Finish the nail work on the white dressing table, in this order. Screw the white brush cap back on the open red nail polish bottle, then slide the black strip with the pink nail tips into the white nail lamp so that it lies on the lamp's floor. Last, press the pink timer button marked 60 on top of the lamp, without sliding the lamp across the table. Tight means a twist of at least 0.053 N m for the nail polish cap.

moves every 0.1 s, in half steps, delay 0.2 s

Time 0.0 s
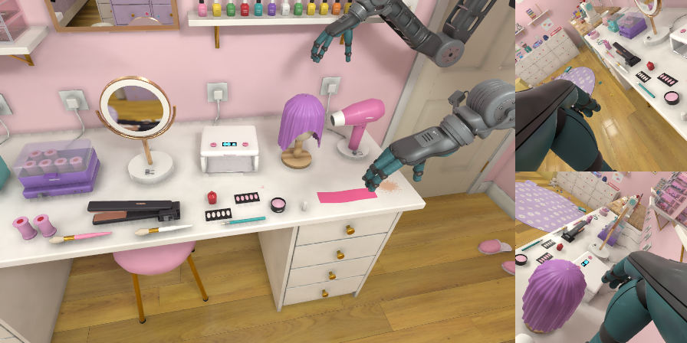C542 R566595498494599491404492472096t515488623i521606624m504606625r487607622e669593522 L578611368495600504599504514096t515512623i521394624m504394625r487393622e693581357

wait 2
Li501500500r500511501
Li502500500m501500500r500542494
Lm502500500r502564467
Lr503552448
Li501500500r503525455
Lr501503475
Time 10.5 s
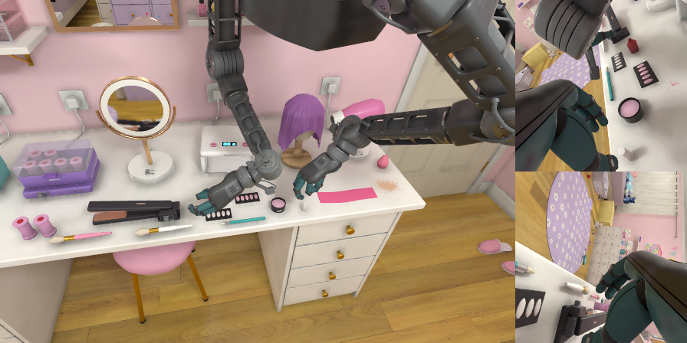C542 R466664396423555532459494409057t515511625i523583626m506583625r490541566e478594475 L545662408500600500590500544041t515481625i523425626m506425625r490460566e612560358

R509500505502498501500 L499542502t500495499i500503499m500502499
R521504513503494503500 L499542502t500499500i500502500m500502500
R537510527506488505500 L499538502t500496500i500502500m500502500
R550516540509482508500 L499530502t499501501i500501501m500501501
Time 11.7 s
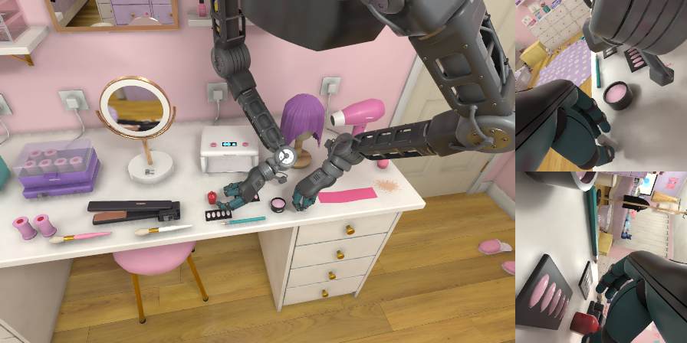C542 R481675412412545514484500401058t515511625i523583626m506583625r490541566e483594482 L545676408500600500590500544016t516469624i523437626m506437625r490460566e606568362

Lt499496500i500506500m500505500
Lt499500500i500501500m500505500
Lm500505500
L500500500t501495499i500504499m500501499
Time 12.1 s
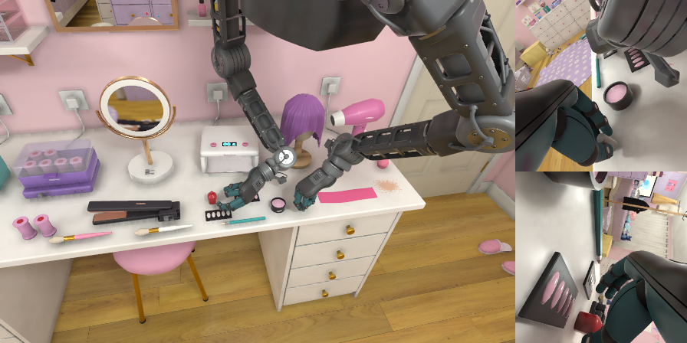C542 R481676412412545514484500401058t515511625i523583626m506583625r490541566e483594482 L545676408500600500590500544008t515466625i524443626m506443626r490460566e606568362

L500498500t502487497i499508498m500503498r500500498
R494502500 L500490500t501488497i499507498r500500497
R489504501 L500476500t501488496i498507497m499504498
R480506501t500504500i500498500m500498500 L494452498t502487496i498509497m499505498r500500497
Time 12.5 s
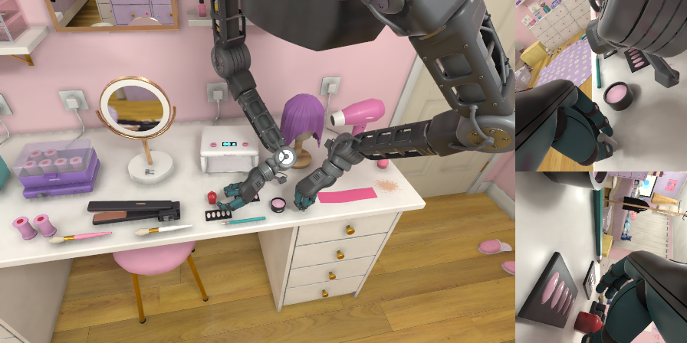C542 R481676412412545514484500401058t515511625i523583626m506583625r490541566e483594482 L545675408500600500590500544005t515465625i524444626m507444625r490460565e607567362

R473508503501498498500t500501500i500499500m500499500 L485434495t502486495m499505497r500500497
R476508503t500505500i500498500m500497500 L462434486499500504500t503486495m500505497
R482504503t500499500i500500499m501500500 L436446476499498507500t503485495i497510496m500505497r500499497
R492502501m500501500 L417460468499496507500t503485495i497511496
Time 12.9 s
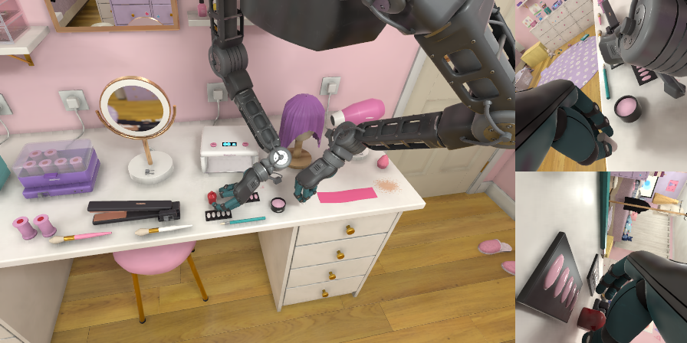C542 R477678413412546514485500401054t515512625i523582626m506582625r490541566e480594483 L542664407500600500590500544004t514464624i525444626m506445625r490460561e610563360

Ri500501500m500501500 L407472464500496506500m500506497r500499497
L405478463501498508500t503484494i497512495e475528492
L406478462501498508500r500499498e471530491
L405478463501496508500e470532498
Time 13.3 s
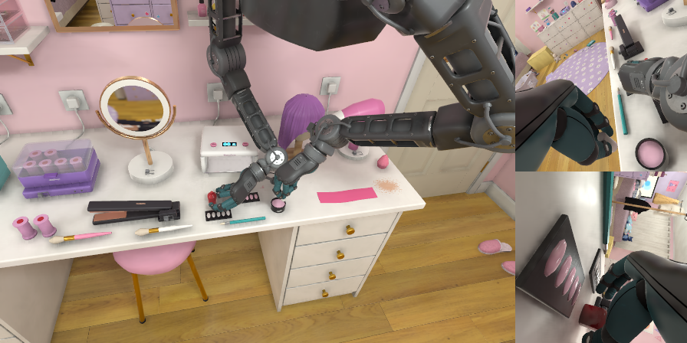C542 R475678413412546513485500401055t515512625i523582625m506582625r490541566e479593483 L524656400495600500588504547004t514463624i525444626m506445625r490459558e609564358

L404478465501496508500e466534503
L403480469500496506500t503483494i497512495r500499499e460540510
Re494500495 L402482479499494504500i497513495m499507497e452544522
L402488503500490500500t504482494
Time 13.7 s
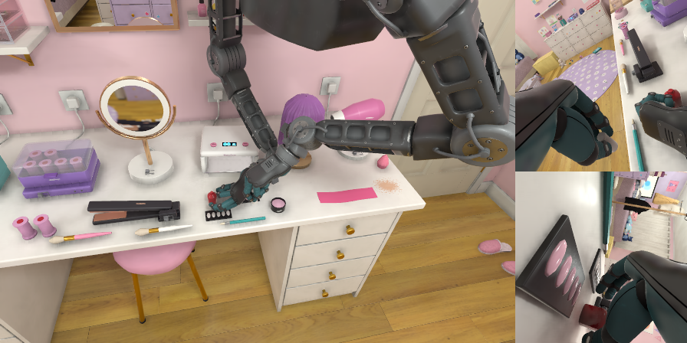C542 R475678413412546513485500401055t515512625i523582625m506582625r490541566e479593483 L503652392489599500587509549004t514463624i524444626m506445625r490458556e602571357

R499500502 L407496528501486496500
L417502553501482490500
L428508568500480487500
L441518571502482489500i495514494m500504498
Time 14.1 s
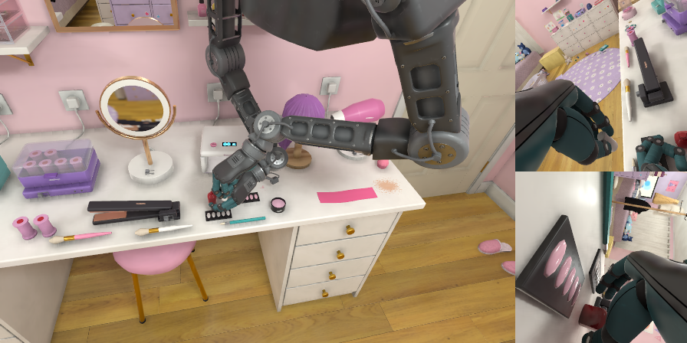C542 R475678413412546514485500401055t515512625i523582625m506582625r490541566e478593483 L482650395491600499582508556002t514462624i525444626m505447624r490457555e590581367

L457526566502488491500e432514563
L478530553501492496500e452508538
L494530537
L500524524501500498500
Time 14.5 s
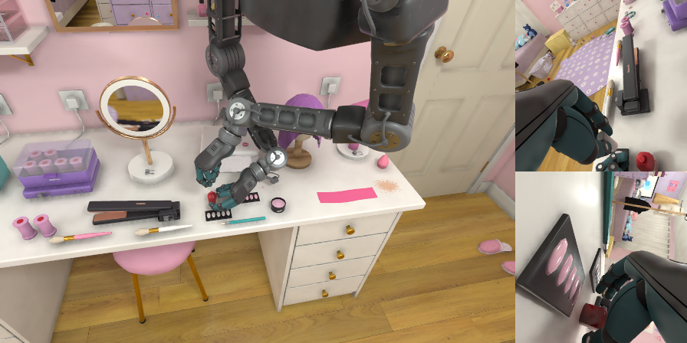C542 R475678413412546514485500401055t515512625i523582625m506582625r490541566e478593483 L471654409499600500576501565002t515462624i524443626m505447624r490457555e573587386

L501516514e487506494
L500508506e491506489
Lt503484494m501503499e497504495
hold
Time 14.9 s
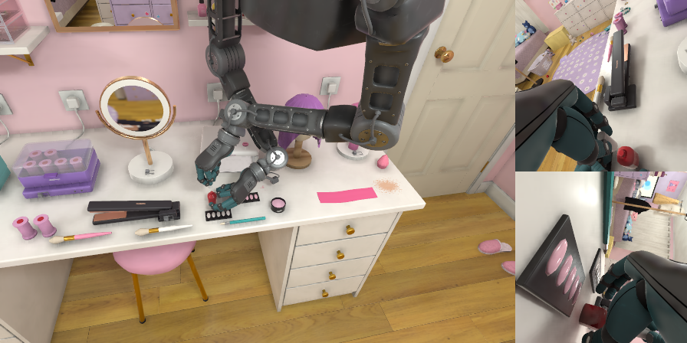C542 R475678413412546514485500401055t515512625i523582625m506582625r490541566e478593483 L471659414500600500575500566002t515462624i524442626m505447624r490457555e569588388

hold
R494500500t500502500i500497500m500497500
R490502502t500504500i500498500m500498500 L500502500t501487495i498514495m501500500
R487502502499500502500i500496500m500496500 L502506501t501490496i498513495m500498500
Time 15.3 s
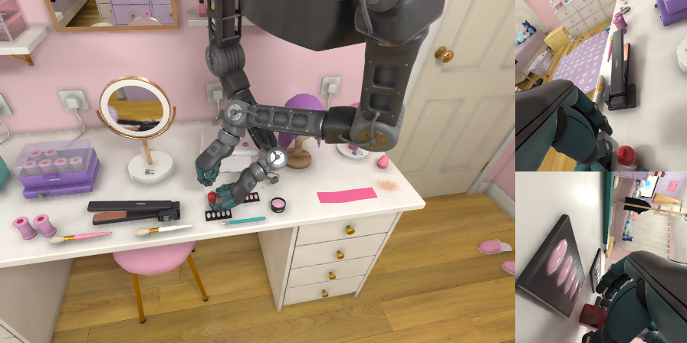C542 R475678413412546513485500401055t515512625i523582625m506582625r490541566e478593483 L471659414500600500575500566002t516462624i524442626m506448624r490457555e568588387

R489500504t500504500i500498500m500498500 L502508501
R493500502t500509498i500495499m500495499r500500498 L500510500i496514495
Rt500504500i500495500m500495500r500499500 L499510502t502490497m500501500
Rt500504500i500495500 L502508501
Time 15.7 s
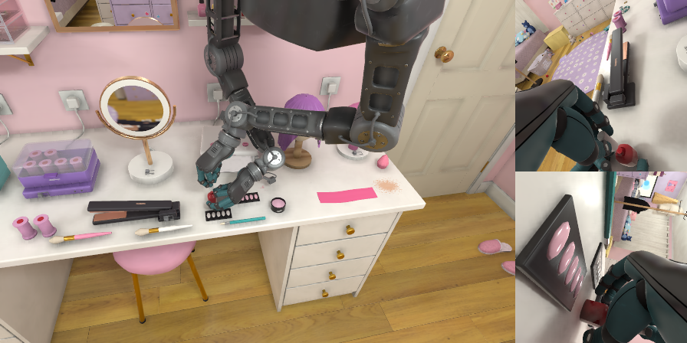C542 R473678414412545513485500401047t515516625i523578625m506578625r490541566e477593483 L471660414500600500575500566003t514462624i525443626m506446624r490457555e568588387

Rt500502500i500496500m500496500 L502506501
Rt500504500i500495500m500495500r500500501 L502504501t503488496
Rt500504500i500496500m500495500 L500502500
Rt500504500i500496500m500496500
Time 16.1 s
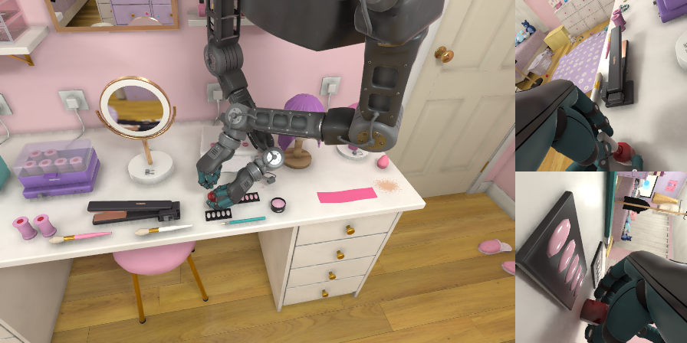C542 R472678414412545513485500401036t515522624i523572625m506573625r490540566e477593483 L471662414500600500575500566003t514463624i525444626m506446624r490457555e568588387

Rt500504500i500496500m500495500 Lt504487496i496514494
Rt500499500i500496500m500495500 L500500500498500499500
Ri500496500m500501500
Rt500499500i500496500m500501500
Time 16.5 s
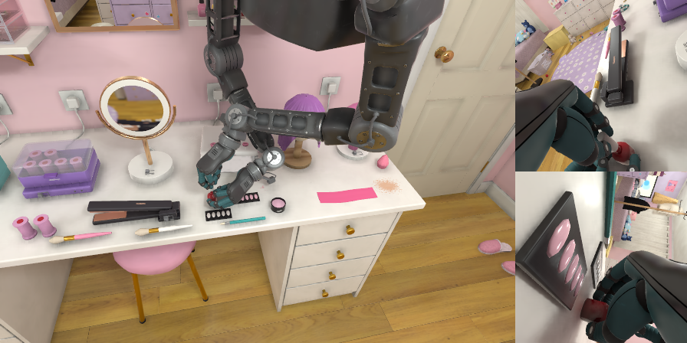C542 R472678414412545513485500401028t515525625i523567625m506568625r490540566e477593483 L472662414500600500575500566003t514463624i524444626m506446624r490457555e568588387

Ri500495500 Lt504486495
Rt500506499i500499499m500497499r500500499 Lm501501500
Rt501513497i499497498m500493498r500500497 L499502502t504485495
Rt501519495i499494498m500491497 L497506500502498501500
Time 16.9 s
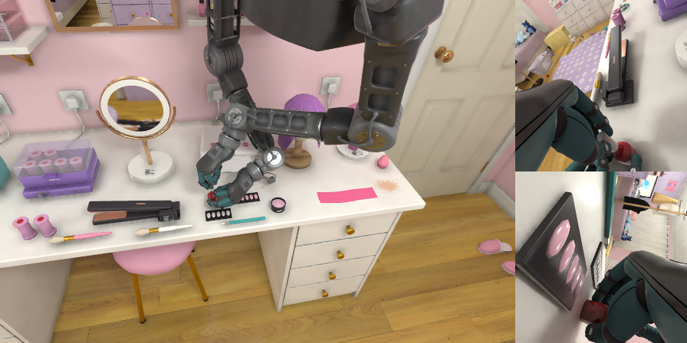C542 R473678414412545513485500401029t515522625i524564626m506569626r490540566e477593483 L472662414500600500575500566003t514463624i524444626m506446624r490457555e567588388

Ri499492498r500500497 L498506499i496515494
Rt501513497i499493498r500500497 L500506500
Rt501510498i499494498m499494498r500500497 L500506500
Rr500500497 L500504500
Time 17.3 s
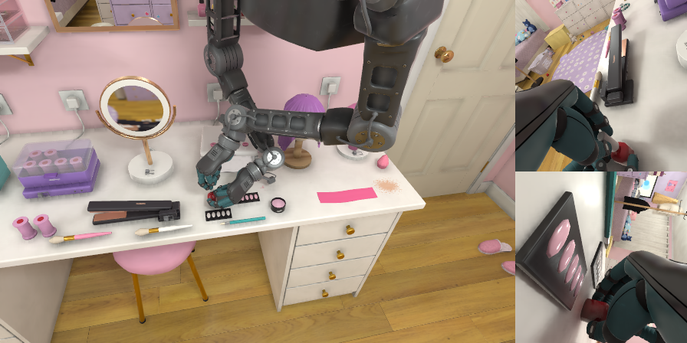C542 R473678414412545513485500401025t515526624i524565625m507567625r490540563e477593483 L471663414500600500575500566003t515463624i524443626m506447625r490457555e567588388

Rr500500497 L500502500
hold
Rr500501498
hold
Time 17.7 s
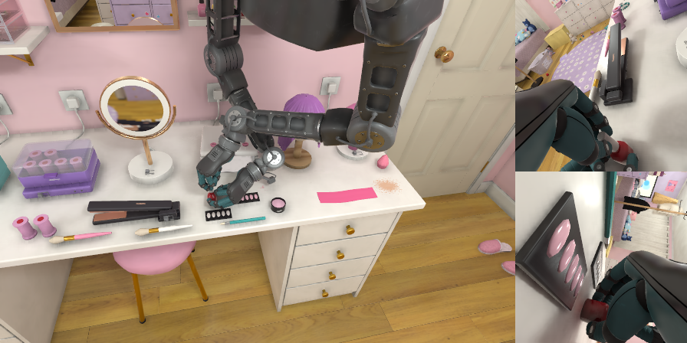C542 R473678414412545513485500401025t515525624i523564625m506566625r490540559e477593483 L471664415500600500575500566003t515463624i524443626m506447625r490457555e567588388

hold
Rr500501499 L500500497
L501500496500502497500
hold
Rr500501499 L498502499500500500500
L500504500
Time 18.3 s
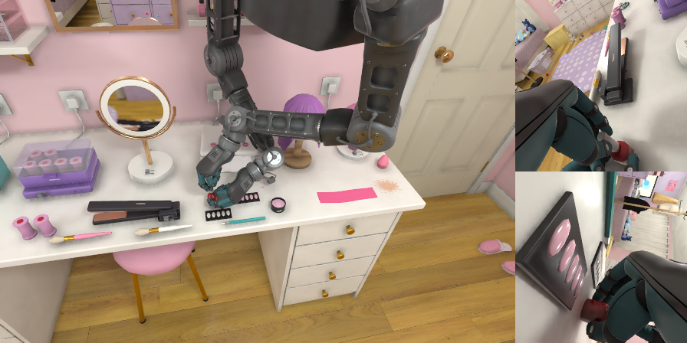C542 R473678414412545513485500401025t515525624i523564625m506566625r490542557e477593483 L471664414500600500575500566003t515463624i524443626m506447625r490457555e567588387

L500504500
L500504500
L498504499
L500504500
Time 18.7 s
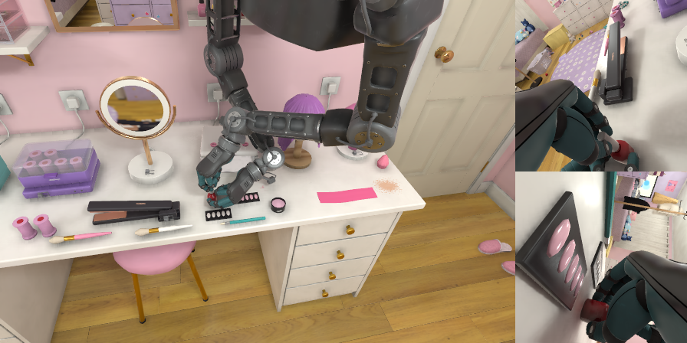C542 R472678414412545513485500401025t515525624i523564625m506566625r490543556e477593483 L472665414501600500575499566003t515463624i524443626m506447625r490457555e567589387

L500504500
L500506500
L500500500
hold
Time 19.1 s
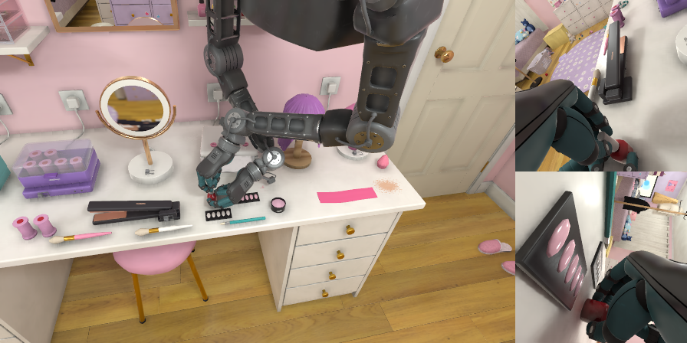C542 R472678414412545513485500401025t515525624i523564625m506566625r490543556e477593483 L471665414500600500575500566003t515463624i524443626m506447625r490457555e566589387

hold
hold
hold
Lt502486495
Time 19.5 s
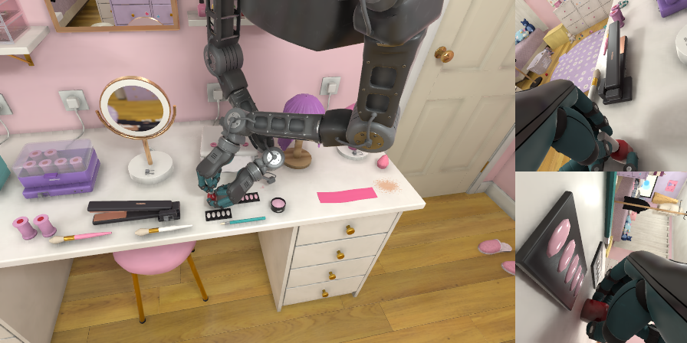C542 R472678414412545513485500401025t515525624i523564625m506566625r490543556e477593483 L471665414500600500575500566003t515463624i524443626m506447625r490457555e566589387

L501500498500506500500t501490497i498513495m500499500
L501500498500542500500t501491497i498512495
L500500497500580500500
L501500496500596500500t502490497i496512495e507514379
L500500497502600501500t503488496i496513495m500501500
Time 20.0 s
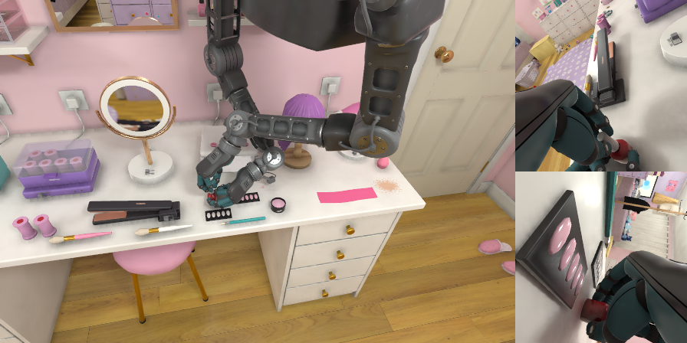C542 R472678414412545513485500401025t515525624i523564625m506566625r490543556e477593483 L471665414501600500587499549003t514463624i525444626m506446625r490457555e568589384

Rt500511498 L498500499502602501500t503487496
L498500499501602498500t504486496e425498351
L498500499501598498500t503486495
L497500497503596500500
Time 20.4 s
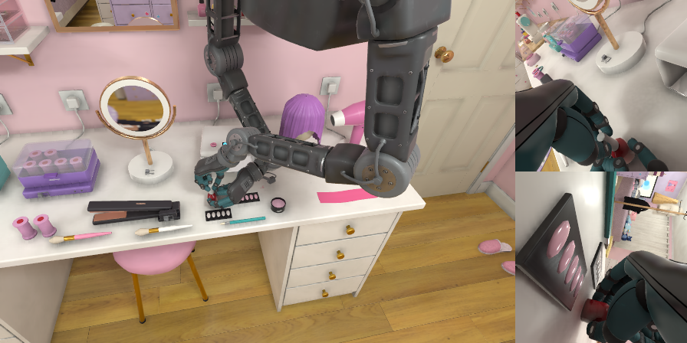C542 R473678414412545513485500401025t515525624i523564625m506566625r490543556e477593483 L471666414500600500597500477003t514463624i524444626m506447625r490457555e565592357

L500500500503592500500
Rt501512497 L498500499501588498500
Rt501511497 L498498499501584498500
Rt500513497m501494498 L498498499501582498500
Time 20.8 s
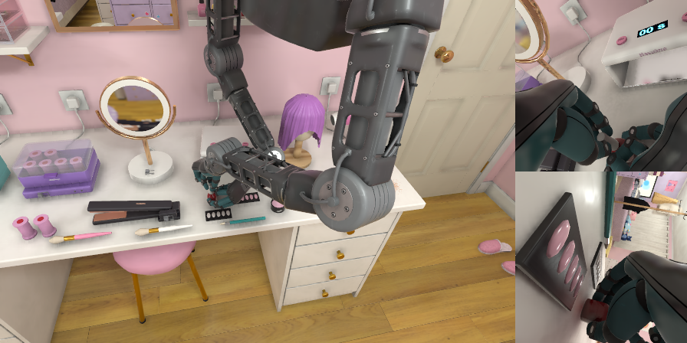C542 R473678414412545513485500401025t515525624i523564625m506566625r490543556e477593484 L471666414499600500560500420003t514463624i524443626m506446625r490457555e541586330

Rt500512497 L500500497500580497500
L498500499500582497500
Rt500510498 L497500500501584498500
L499498502501562498500
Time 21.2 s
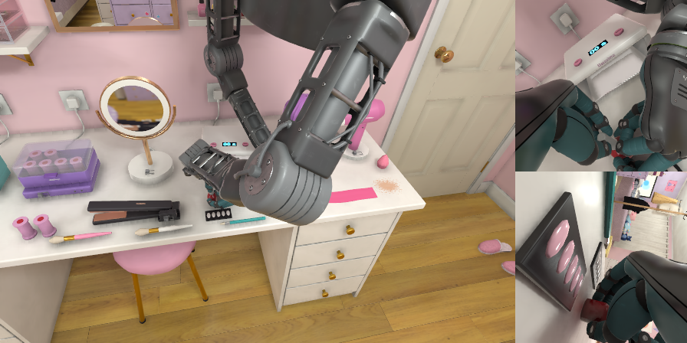C542 R472678414412545513485500401025t515526624i523565625m507566625r490543556e477593483 L471666413499600500503500400003t514463624i524443626m506447625r490457555e513574323

L502498501501528498500
L500500500500508497500
Rt501512497
Rt501511498
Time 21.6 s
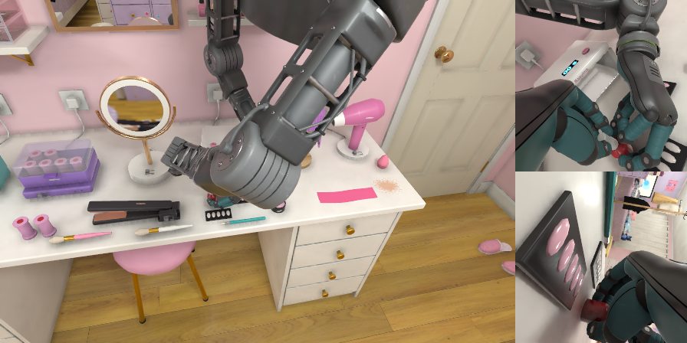C542 R473678414412545513485500401025t515525624i523564625m507566625r490543556e477593483 L471666414500600501468501405003t514463624i524443626m506447625r490457555e502571328

Rm499494498 Lt503488496
L501498498499498502500t502494498i499507498
L500498500499496502500t500501500i500499500
L500500500500488500500t500502500i500498500m500497500
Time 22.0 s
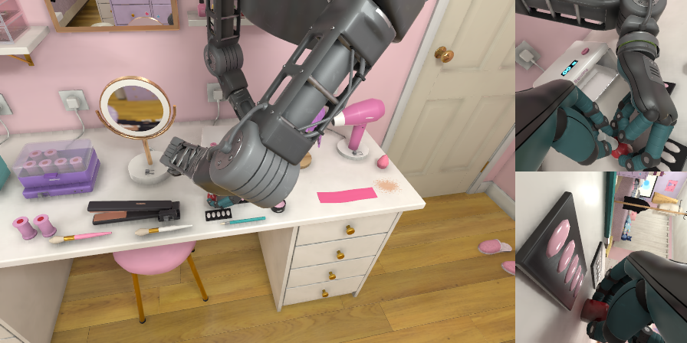C542 R473678414412545513485500401025t515526624i523565625m506567625r490543556e477593483 L471666414501600501468501405003t514463624i524443626m506447625r490457555e502571329

L500500500500478500500t500504500i500496500m500495500
L501500498500458500500t500512500i501487500m500486500r500501503e537510479
L501500498500438500500t501510500i500486499m500483500r500501505
L504500498500426500500i498491498m500488500r500501506e570524473
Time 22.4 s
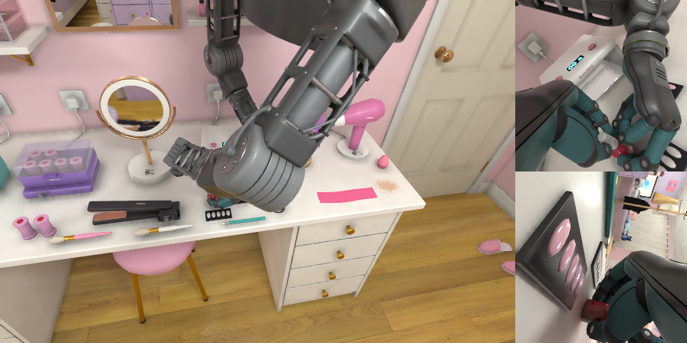C542 R472678414412545513485500401025t515525624i523564625m506566625r490543556e477593484 L470666414500600500480500402010t514466624i525439627m506443625r490457556e504571327

L503500500500422500500i498499499m500496500r500501506
L503500503500420500500m501501501r500501505
L503500503500418500500i500502500r500501504
L502500501500414500500
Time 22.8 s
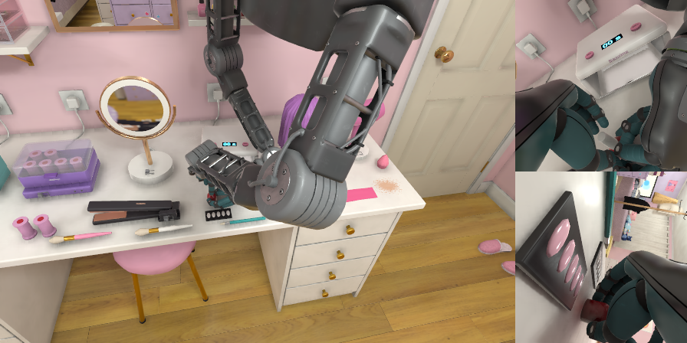C542 R472678414412545513485500401025t515525624i523564625m506566625r490543556e477593484 L471666413501600500535500406031t515475624i523429625m506430625r490459563e518576322

Rt502513497m500493498 L503502500499410502500i500501500m500501500
Rt502515496i499493498m500492497 L504502501497404500500t505500501
Rt502516495i499492498 L509504502498398499500t507501501
L510504506500394500500t510502501e600512657
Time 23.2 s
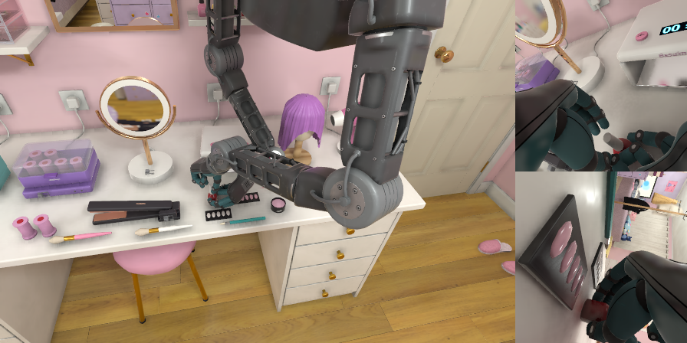C542 R473678414412545513485500401025t515525624i523564625m506566625r490542555e477593484 L470665413500600501584500446028t509474623i523431625m507431626r490459566e547588334

Rt501516496m500492497 L512506508498392499500t512504502e567498661
L507506501496392499500t506506501e534490656
Rt500511498i499494499m500494498r500501500 L502502501497396500500t502505501
Ri499495499 L500500503497428500500t498502500
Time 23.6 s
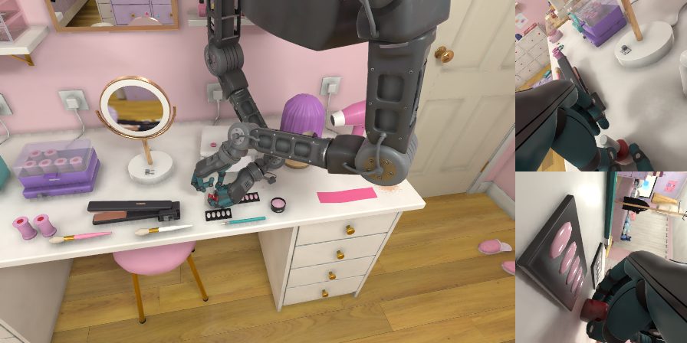C542 R473678414412545513485500401024t516526624i523564625m506566625r490543556e477593483 L471666414501600501598499521027t519474625i523431625m506431626r490459566e567591365

L502500501497470500500t496499500
Lt496499499
Lt497495500i500503500m500504500
Lt499494500i500505500m500506500
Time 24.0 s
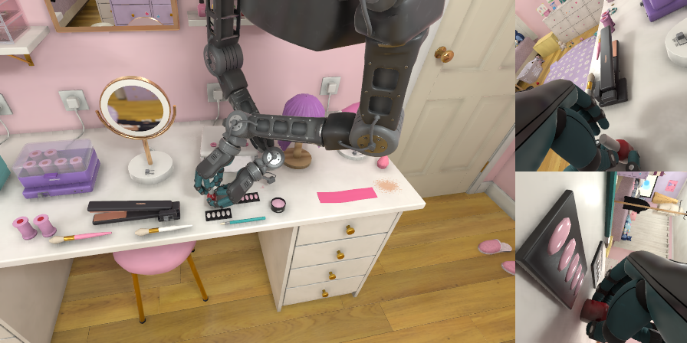C542 R472678414412545513485500401025t515525624i523564625m506566625r490543556e477593483 L471666414500600501581500559030t517476625i523431625m506431626r490459566e568589385

Lt499495500
Lt500495500i500505500m500506500
Lt500495500i500505500m500506500
Lt500495500i500505500m500506500
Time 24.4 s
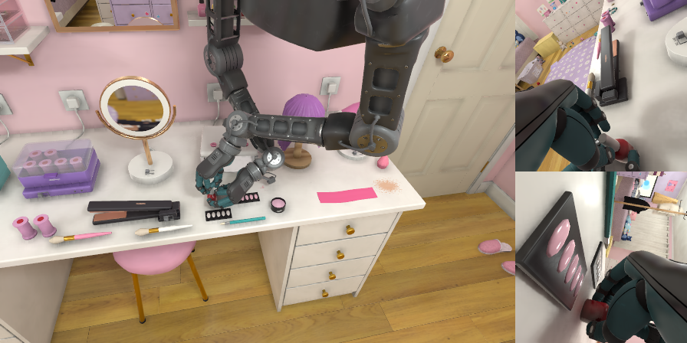C542 R472678414412545513485500401025t515525624i523564625m506566625r490543556e477593484 L472666414500600500581500559019t515471625i523436625m506437626r490459566e568589385

Lt500495500i500505500m500506500
Lt500495500i500505500m500506500
Lt500500499i500505500m500506500
Lt500494498i500502499m500502498
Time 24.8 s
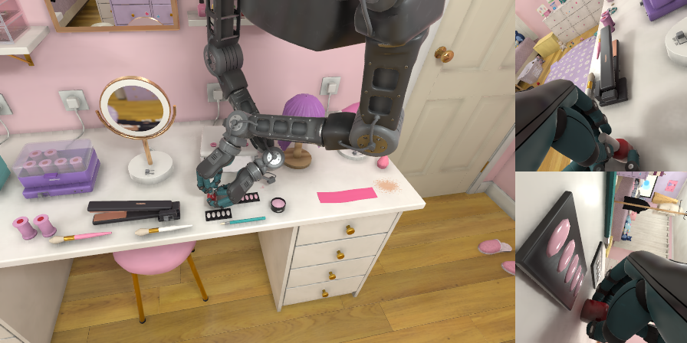C542 R472678414412545513485500401025t515525624i523564625m506566625r490543556e477593484 L472666414500600500581500559008t515466625i524441626m507444626r490459566e568589385

Lt501487496i499505498m499503497r500500498
Lt502480493i498506497m499505496r500500497
Li498508497
Li498510496m500505498r500500497
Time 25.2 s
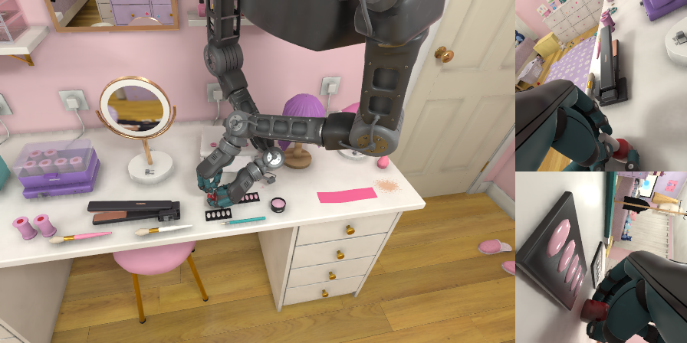C542 R472678414412545513485500401025t515525624i523564625m506566625r490543556e477593484 L472666414500600500581500559005t515464624i524442626m506447624r490459565e568589385

L500500500500502500500t502485495i498512496r500500497
L500500500500532500500m500503499
L498500499500572500500m500502499r500499497e509512413
L501500496500592500500
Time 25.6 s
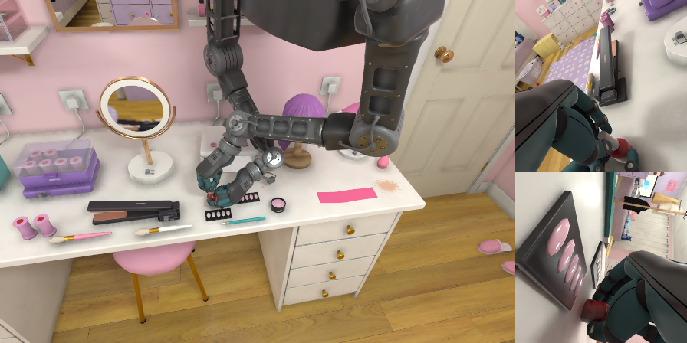C542 R472678414412545513485500401025t515526624i523564625m506566625r490543556e477593484 L471666414500600500583500556002t515462624i524441626m506450624r490459561e568589385

L500500497500598500500e479510365
L500500500501600498500i497513495r500499497
Rt501512497i500494498 L497500497503600500500
Rt501511497 L497498500503598500500e396482360
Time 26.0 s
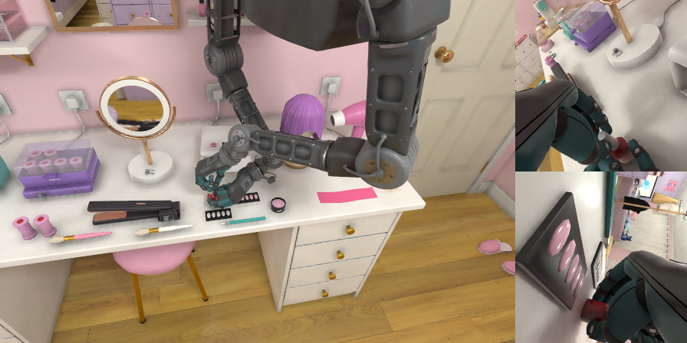C542 R473678414412545513485500401025t515525624i523565625m506566625r490543556e477593483 L472666414500600499600500492002t515462624i524441626m506449624r490458558e567591363

Rt501512497 L498498499501594498500
Rt501515496i499494498m500493497 L498500499501590498500m500501500r500499500
Rt501516496i499493498m500492497 L500498500503586497500
L500498497503570497500
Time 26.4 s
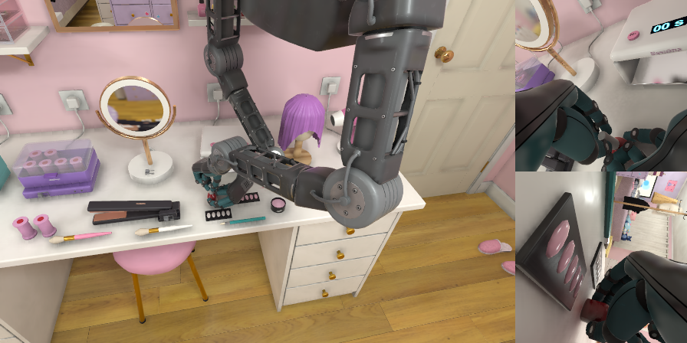C542 R473678414412545513485500401025t516525624i524564625m506566625r490543556e477593484 L471666414500600499570500429002t515462624i524441626m506450623r490458556e547588334

Rt501516496 L498498496501538498500
Rt501514496m499493497
Rt501515496 L502500501501502498500
Rt501516496m500492497
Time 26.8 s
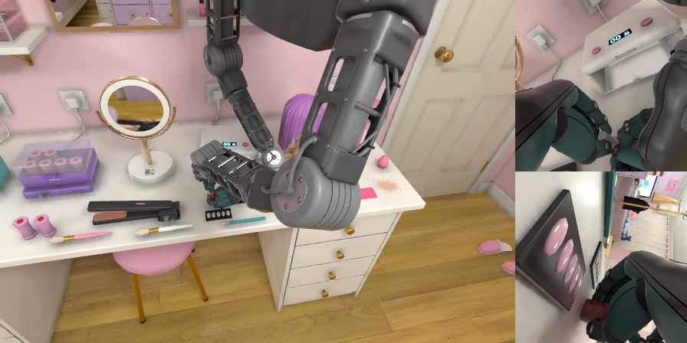C542 R472678414412545513485500401024t515526624i524564625m507566625r490543556e477593483 L471666413500600500537500407001t515462624i524441626m506450624r490457556e524579323

Rt501511498i499494499m500494498 Lm500499500
Rt501510498i499495499 L502500501500506500500t502484494i497514494m500500501
L500498503500520500500
L499498502500532500500e440472496
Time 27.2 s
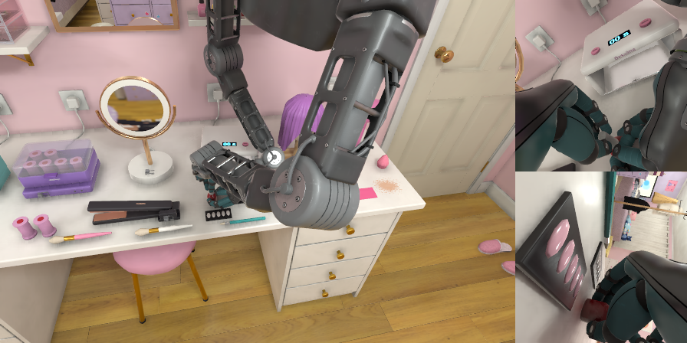C542 R473678414412545513485500401025t515526624i523564625m506566625r490543556e477593483 L471666413500600500536500407002t515462624i524441626m506450624r490457556e524579323

L497498503500536500500
L499498502500538500500
L500500503500538500500
Rt500511497m500495498 L499500502498536499500
